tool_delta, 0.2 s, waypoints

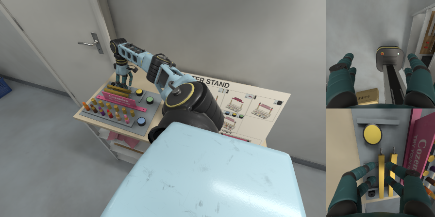R -226 526 598, -6 99 -15, -33 -16 -93, 21, tips 19 -19 131, 19 18 131, -19 18 131, -19 -18 131. L -360 533 -111, 0 100 0, 32 0 95, 112, tips 19 66 131, 19 -66 131, -19 -66 131, -19 66 131. Base. Head -71 52. Camera 595, 0 78 62, 100 0 0

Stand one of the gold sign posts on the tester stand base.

R501501529t500500500m500500500r500500500 L500500500 B500500500
